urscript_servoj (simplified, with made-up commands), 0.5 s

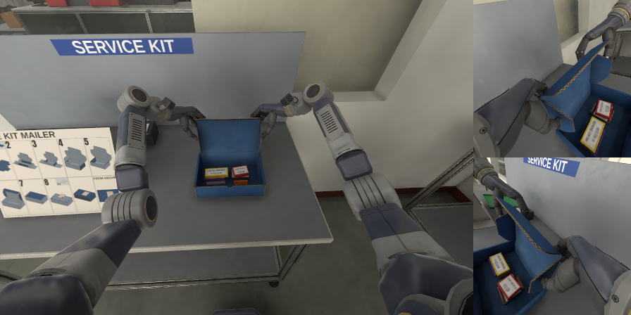R joints 19 70 -37 44 76 -73 -20, 686 -108 1047, -10 42 -90, 83 54 16, 47, tips 14 15 124, 21 77 126, 4 77 125, -12 78 121, -27 80 109. L joints 4 64 5 47 39 -85 -26, 684 106 1044, -10 -42 -90, -85 51 -15, 40, tips 14 -20 124, 21 -75 126, 4 -75 125, -12 -72 121, -28 -74 109. Torso joints 610. Base. Camera 117 -4 1473, 71 -3 -71, -5 -100 0
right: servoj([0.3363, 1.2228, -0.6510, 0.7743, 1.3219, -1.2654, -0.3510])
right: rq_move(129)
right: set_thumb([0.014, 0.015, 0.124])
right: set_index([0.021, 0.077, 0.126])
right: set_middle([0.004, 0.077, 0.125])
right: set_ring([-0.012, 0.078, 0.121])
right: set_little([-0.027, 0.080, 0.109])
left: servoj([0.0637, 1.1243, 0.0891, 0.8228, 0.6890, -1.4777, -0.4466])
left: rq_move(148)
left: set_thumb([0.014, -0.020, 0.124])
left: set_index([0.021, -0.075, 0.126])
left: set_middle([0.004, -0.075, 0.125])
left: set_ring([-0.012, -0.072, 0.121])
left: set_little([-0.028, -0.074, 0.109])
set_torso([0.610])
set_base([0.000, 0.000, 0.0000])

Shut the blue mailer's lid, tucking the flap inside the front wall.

right: servoj([0.3370, 1.2213, -0.6517, 0.7783, 1.3211, -1.2637, -0.3468])
right: rq_move(141)
right: set_thumb([0.018, 0.019, 0.124])
right: set_index([0.021, 0.077, 0.125])
right: set_middle([0.004, 0.077, 0.126])
right: set_ring([-0.012, 0.077, 0.121])
left: servoj([0.0635, 1.1222, 0.0893, 0.8278, 0.6893, -1.4791, -0.4445])
left: rq_move(153)
left: set_thumb([0.015, -0.020, 0.124])
left: set_index([0.021, -0.072, 0.125])
left: set_ring([-0.013, -0.070, 0.121])
left: set_little([-0.028, -0.072, 0.109])
set_base([0.000, 0.000, 0.0001])
